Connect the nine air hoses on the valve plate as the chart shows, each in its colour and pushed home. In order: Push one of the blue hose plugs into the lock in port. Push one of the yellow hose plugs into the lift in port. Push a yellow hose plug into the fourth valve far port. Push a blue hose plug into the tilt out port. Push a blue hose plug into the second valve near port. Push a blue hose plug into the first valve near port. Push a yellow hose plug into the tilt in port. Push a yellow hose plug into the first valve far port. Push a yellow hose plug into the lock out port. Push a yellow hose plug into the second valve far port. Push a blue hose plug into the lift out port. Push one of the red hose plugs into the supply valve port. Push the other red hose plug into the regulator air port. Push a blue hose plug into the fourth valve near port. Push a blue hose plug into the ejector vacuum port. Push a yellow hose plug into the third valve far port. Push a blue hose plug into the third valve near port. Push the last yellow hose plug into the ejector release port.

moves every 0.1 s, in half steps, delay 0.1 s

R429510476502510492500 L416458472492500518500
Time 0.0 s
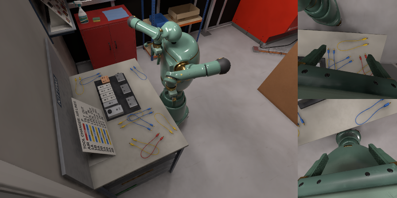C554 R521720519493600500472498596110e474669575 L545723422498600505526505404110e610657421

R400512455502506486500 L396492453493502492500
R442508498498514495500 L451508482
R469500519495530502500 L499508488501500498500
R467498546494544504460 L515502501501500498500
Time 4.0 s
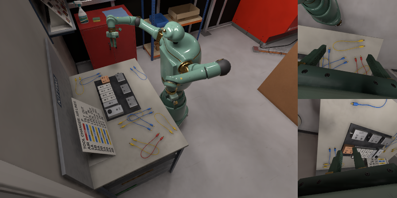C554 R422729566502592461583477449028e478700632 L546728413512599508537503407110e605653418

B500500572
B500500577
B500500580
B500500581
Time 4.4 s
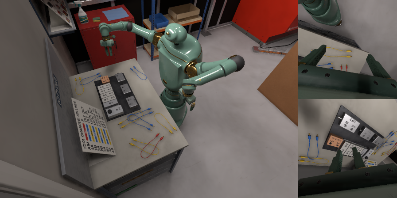C554 R417729533510592463592477468028e459700610 L571728409510599510556503417110e627654426

B500500580
B500500578
B500500574
B500500568
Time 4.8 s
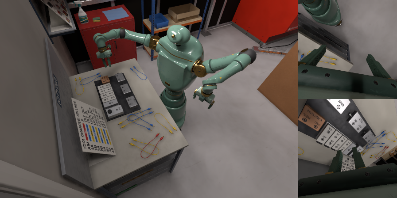C554 R422729494519592466597477492028e441700575 L602728412507599512575503434110e654654446

B500500560
B500500551
B500500541
B500500530
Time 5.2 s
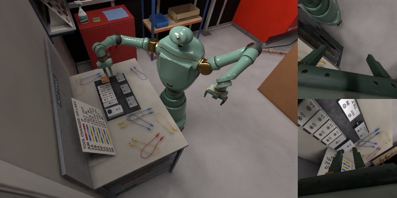C554 R428729472524592469597477506028e436700558 L618728418505599513583503445110e664654456

B500500517
hold
hold
hold
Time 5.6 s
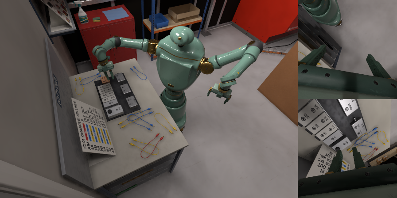C554 R431729466525592470597477510028e435700550 L623728420505599514586503449110e668654462

hold
R515502494500490500500
R533506486501476502500
R556512473501460502500
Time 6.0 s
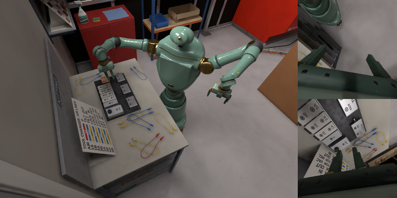C554 R432730466526592472596477514028e435700549 L622728420505599513586503449110e668654462

R574518464500448500500
R585522460499440498500
R589524459497436497500
R589528459495436493500
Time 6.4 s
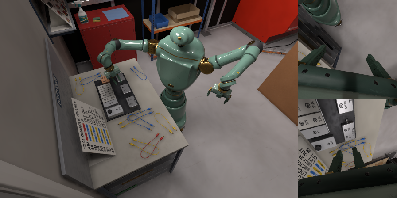C554 R450735457536592485580477555028e435700536 L622728420505599514586503448110e668653462

R587530459495438491500
R587532457492438490500
R587534457489438487500
R587536459488440485500
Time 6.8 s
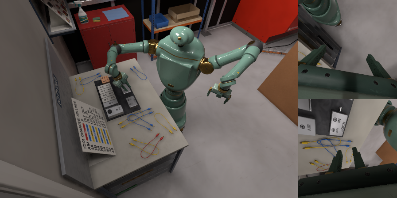C554 R466740449545589498551476583028e437701524 L622728420505599513586503448110e668653462

R585540460487442483500
R584544461487444481500
R584550461487446481500
R582556461486448480500
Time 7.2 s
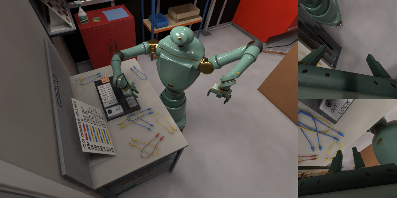C554 R487751440555582514504481598028e445708504 L622728420505599513586503448110e668653462

R580564462484450478500
R574574462483454476500
R569584466485458478500
R554590474487468481500
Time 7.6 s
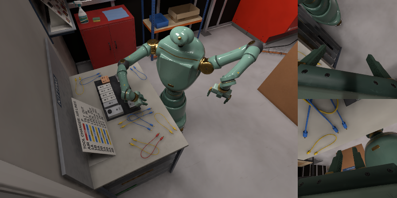C554 R501764433561576525471492595028e454715493 L622728420505599513586503448110e668653462

R537590480489478487500
R519574489493488494500
R507550495
R500524500498500501500
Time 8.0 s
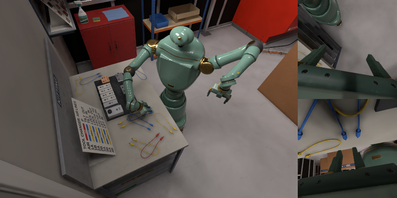C554 R508780430563572530457500590028e465725484 L622728419505599514586503448110e668653462

hold
hold
R500500500500500500500
hold
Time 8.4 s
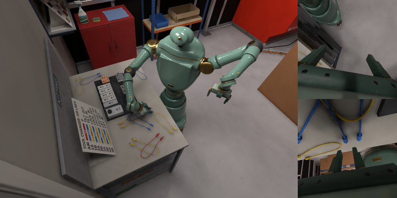C554 R508782430563572530457500590028e466726484 L622728420505599514586503448110e668653462

hold
R500514500500504500500
R501530497500506500500
R501536497
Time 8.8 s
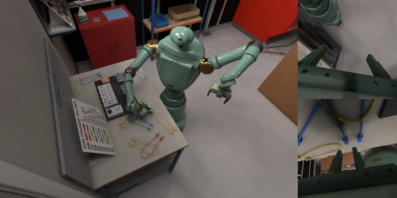C554 R508786429563572529459500591028e467728484 L622728420505599514586503448110e668654462

R502532499
R500522500
R501514502
hold
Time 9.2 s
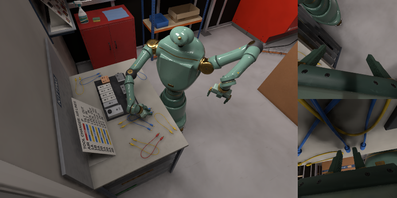C554 R508791429564572528459500591028e468731483 L622728419505599514586503448110e668654462

hold
hold
R500498500500500500472
hold
hold
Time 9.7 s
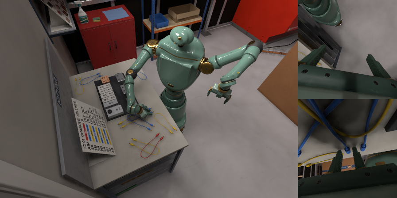C554 R508791429564572528459500591013e469731483 L622728420505599514586503448110e668653462

hold
hold
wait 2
R499480503501500502500
R495458504503502503500
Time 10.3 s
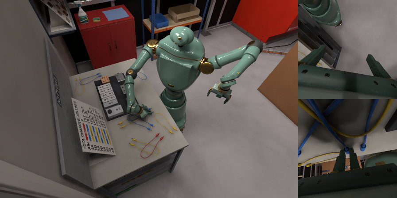C554 R508791429563572529459500591012e468730483 L622728419505599514586503448110e668654462

R484436510515510512500
R472426517529518521500
R462432525539526530500
R455448527544530537500
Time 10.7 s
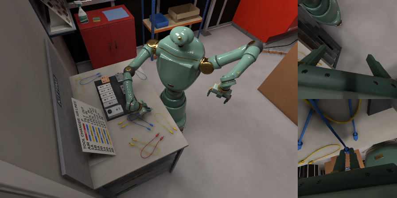C554 R504778431558575533469483594012e463720484 L622728420505599514586503448110e668653462

R451462529544532539500
R451470529541532542500
R451476529540532545500
R451480529539534548500
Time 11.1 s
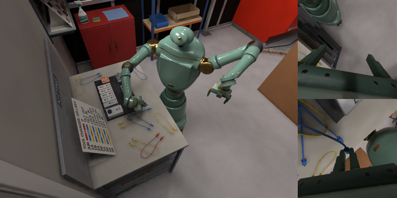C554 R494770437544578543500451587012e462711484 L622728419505599514586503448110e668654462

R451484529535534549500
R451488529532534552500
R451492529530534553500
R450494527528534554500
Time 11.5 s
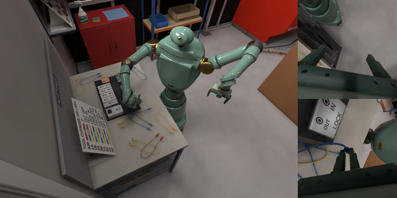C554 R485767442530580552536439571012e463706484 L622728419505599514586503448110e668654462

R450496527524534555500
R450498527521534556500
R451500529519534557500
R451504529517534558500
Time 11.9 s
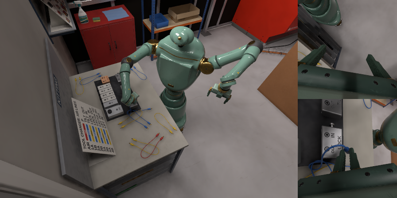C554 R473766449511578562577454544012e463701484 L622728419505599514586503448110e668653462

R455506527512530555500
R458510524509526552500
R463512520506522545500
R471516515504518535500
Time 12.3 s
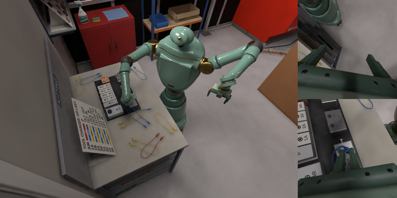C554 R463768454495574567596486522012e462701485 L622728420505599514586503448110e668654462

R483516511502512523500
R489516506501506515500
hold
hold
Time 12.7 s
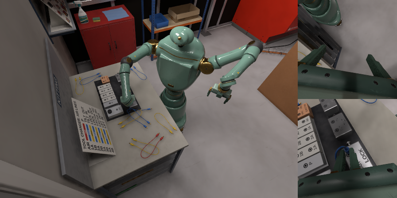C554 R460771456489572569599500515012e462702484 L622728419505599514586503448110e668654462

R501500502
hold
R501500502500502500500
R500508500506504504500
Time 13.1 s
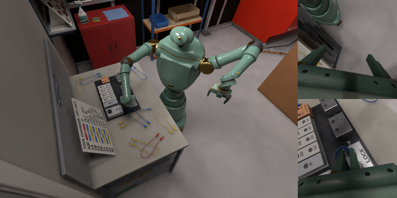C554 R460772456489572569599501515012e462703484 L622728420505599514586503448110e668653462

R500516500509506507500
R500516500507504506500
R500512500
R500512500
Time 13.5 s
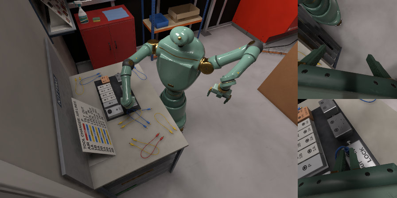C554 R459774456489568572599504512012e465706482 L622728419505599514586503448110e668654462

R500512500
R500510500
hold
hold
